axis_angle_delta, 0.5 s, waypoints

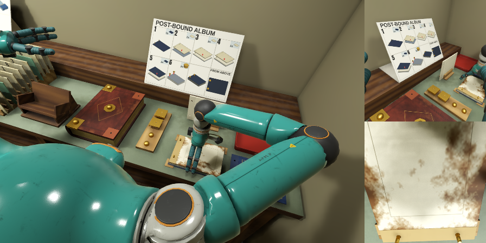R 400 -218 30, 0 0 -100, -100 1 0, 126, tips 0 -90 136, 12 89 137, -12 89 137. L 402 304 384, 63 -77 -7, -77 -64 3, 126, tips 0 75 145, 12 -74 147, -12 -74 147. Base. Camera -59 -245 676, 68 14 -72, 28 -96 7

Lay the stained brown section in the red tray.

right position: 0.0 1.0 -1.3; rotation: 0.48 -0.87 -0.12 0.1; thumb: 0.0 0.2 0.2; index: 0.0 -0.1 0.1; middle: 0.0 -0.1 0.1
left position: 0.0 0.0 0.0
base: 0.0 0.0 0.0
